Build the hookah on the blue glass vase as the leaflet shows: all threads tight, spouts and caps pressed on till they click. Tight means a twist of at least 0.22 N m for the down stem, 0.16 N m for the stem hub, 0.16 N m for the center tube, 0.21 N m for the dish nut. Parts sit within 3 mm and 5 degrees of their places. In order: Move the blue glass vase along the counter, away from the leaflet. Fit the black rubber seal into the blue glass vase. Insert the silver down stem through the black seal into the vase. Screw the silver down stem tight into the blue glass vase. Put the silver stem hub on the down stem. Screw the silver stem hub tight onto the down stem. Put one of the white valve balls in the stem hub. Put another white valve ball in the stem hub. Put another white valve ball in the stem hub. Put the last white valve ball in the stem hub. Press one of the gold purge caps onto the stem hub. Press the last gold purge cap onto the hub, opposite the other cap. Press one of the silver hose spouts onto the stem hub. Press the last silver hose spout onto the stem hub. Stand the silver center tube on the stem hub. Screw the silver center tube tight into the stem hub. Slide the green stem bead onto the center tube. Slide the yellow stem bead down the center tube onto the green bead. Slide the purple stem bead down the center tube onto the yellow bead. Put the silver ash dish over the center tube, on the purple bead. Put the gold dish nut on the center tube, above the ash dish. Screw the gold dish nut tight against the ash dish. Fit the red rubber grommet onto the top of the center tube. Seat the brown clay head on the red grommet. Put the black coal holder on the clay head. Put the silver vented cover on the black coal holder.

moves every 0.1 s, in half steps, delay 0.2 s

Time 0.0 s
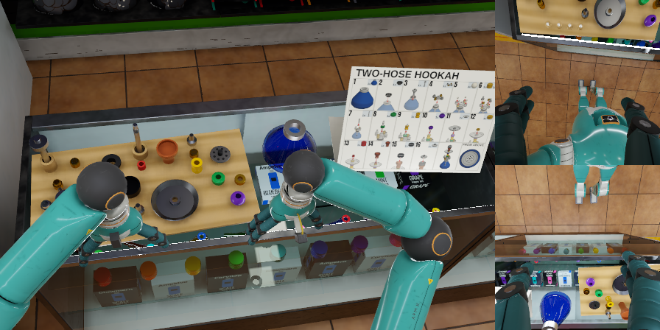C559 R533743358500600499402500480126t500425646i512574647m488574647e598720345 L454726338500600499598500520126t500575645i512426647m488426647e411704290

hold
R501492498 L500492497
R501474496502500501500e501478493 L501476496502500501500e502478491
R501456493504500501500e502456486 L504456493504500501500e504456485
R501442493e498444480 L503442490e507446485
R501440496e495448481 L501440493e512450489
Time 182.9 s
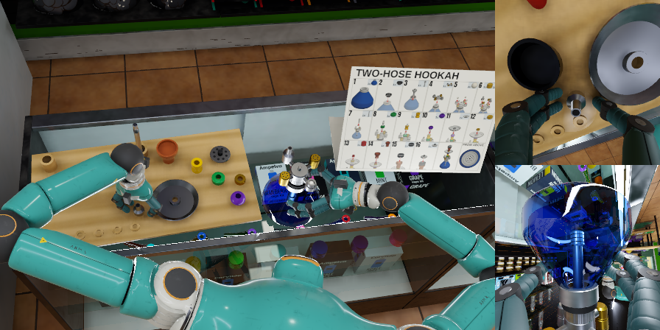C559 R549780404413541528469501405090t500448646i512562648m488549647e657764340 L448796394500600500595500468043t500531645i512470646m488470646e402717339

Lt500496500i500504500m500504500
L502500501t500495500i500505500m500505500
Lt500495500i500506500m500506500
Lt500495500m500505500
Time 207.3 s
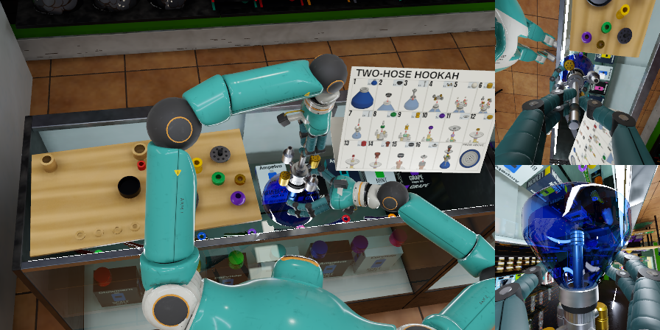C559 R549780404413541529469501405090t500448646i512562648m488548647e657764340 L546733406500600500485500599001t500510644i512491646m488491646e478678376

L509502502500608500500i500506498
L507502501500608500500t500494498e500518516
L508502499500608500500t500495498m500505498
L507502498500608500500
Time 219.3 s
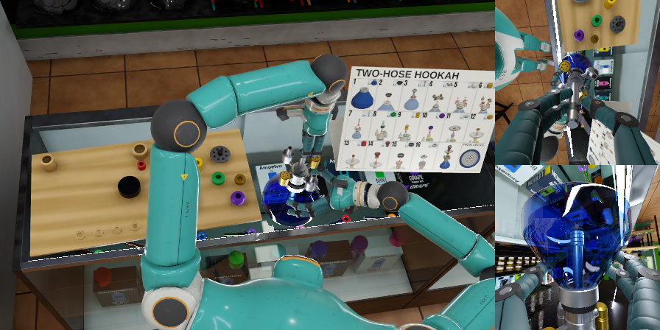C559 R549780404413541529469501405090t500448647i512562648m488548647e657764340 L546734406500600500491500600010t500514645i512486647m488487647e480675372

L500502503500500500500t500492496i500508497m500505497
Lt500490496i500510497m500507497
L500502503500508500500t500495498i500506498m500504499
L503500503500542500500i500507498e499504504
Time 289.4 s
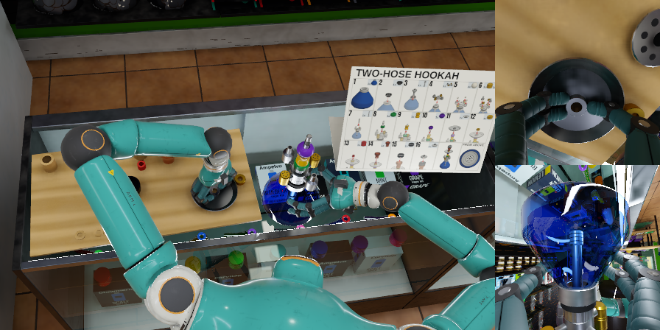C559 R549780404413541529469501405088t500448646i512559647m488546647e657764340 L496799410500600500578500563024t500522629i512482630m488479630e434710383

Lt500494498i500506498m500505499
L500500503t500493497m500506498
L502486501i500507498
L502476501m500507498
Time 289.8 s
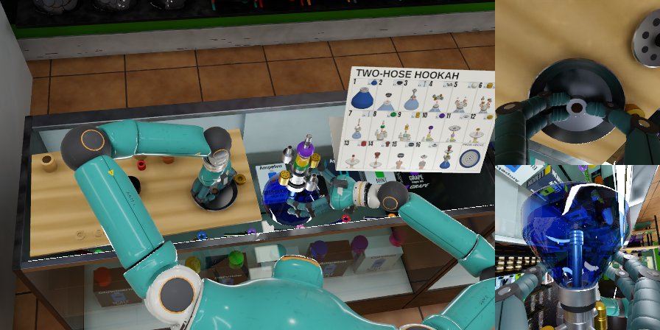C559 R549780404413541529469501405088t500448646i512559647m488546647e657764340 L496800410500600500578500563019t500519628i512483630m488482630e434710383

L499480502t500493497i500508497m500507497
hold
L499500502
hold
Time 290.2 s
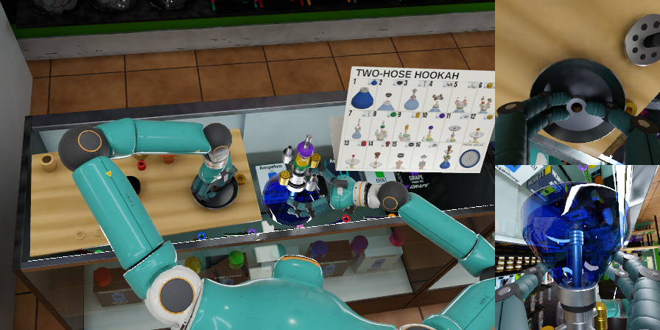C559 R549780404413541529469501405088t500448646i512559647m488546647e657764340 L496796410500600500578500563019t500519629i512483631m488483631e433709382

L502496501
L500472503t500494497i500507496m500506497
L499442502
L499414502
L500400500t500494498i500506497
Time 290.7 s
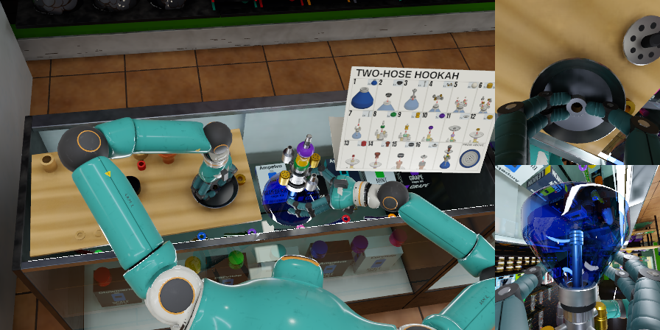C559 R549780404413541529469501405088t500448646i512559647m488546647e657764340 L496793410500600500578500563019t500519629i512483631m488483631e432708381

L502394501e501464477
L500392503e505462478
L499392502
L499392502
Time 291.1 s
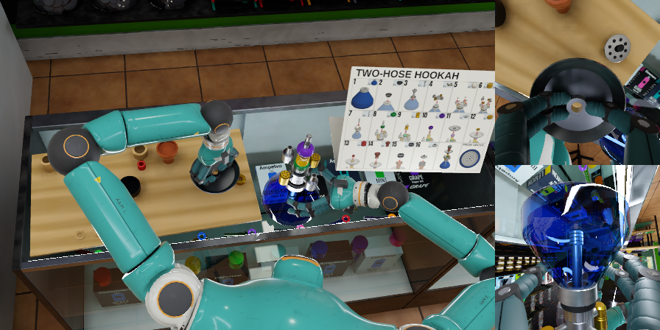C559 R549780404413541529469501405088t500448646i512559647m488546647e657764340 L496773410501600500578499563018t500519629i512483631m488483631e431702376

L499394502
L502394501
L506394502e525464492
L514398502t500495498e535460495
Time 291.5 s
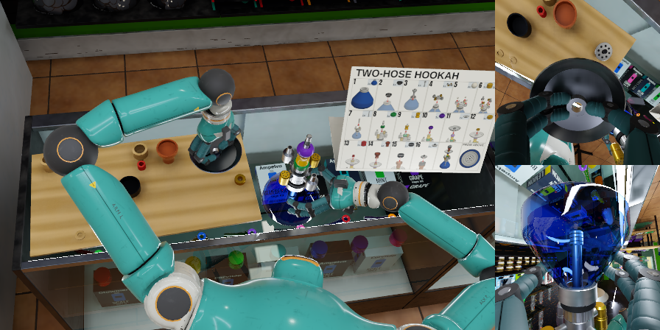C559 R549780404413541529469501405088t500448646i512559647m488546647e657764340 L495749410501600500578499563018t500519629i512483631m488483631e432696372

L541414498499494502500
L572434495500488500500
L595458495500482500500
L603474495500478500500
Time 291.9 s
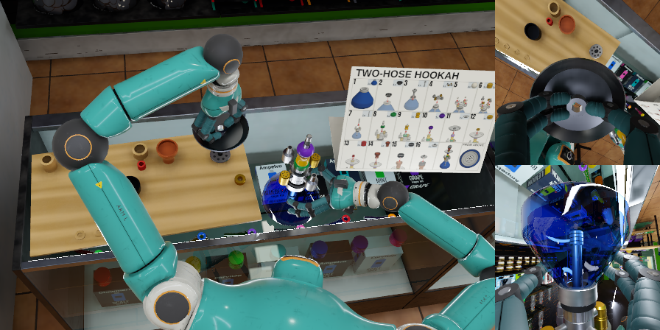C559 R549780404413541529469501405088t500448646i512559647m488546647e657764340 L500727410501600500576500564018t500519629i512483631m488483630e439688372

L606484494500474500500e590468510
L607486493500474500500
L607492493500476500500
L603502492500480500500
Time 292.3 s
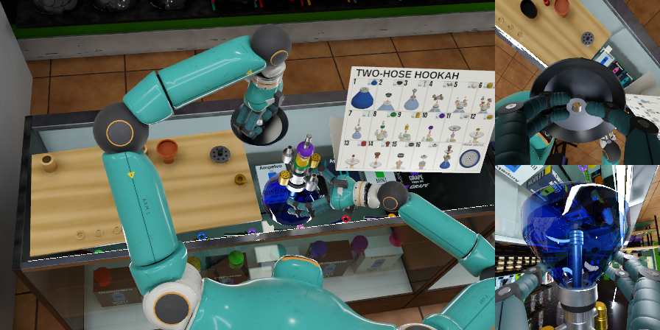C559 R549780404413541529469501405088t500448646i512559647m488546647e657764340 L521720408500600500565500576018t500519629i512483631m488483630e458681375

L582512495501486498500
L557518498501490498500
L527514502
L509506502
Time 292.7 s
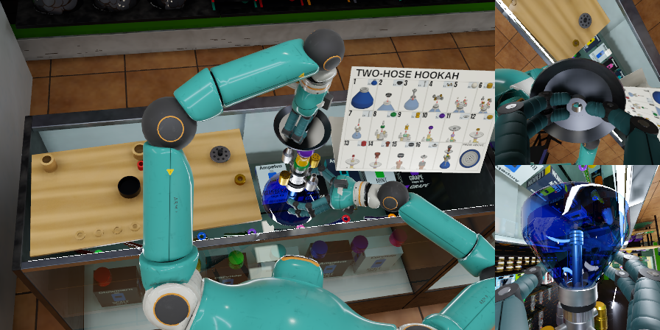C559 R549780404413541529469501405088t500448646i512559647m488546647e657764340 L543720406500600500553500585018t500519629i512483631m488483630e477678376

hold
hold
L496506502494500501500
L495510503490500502500
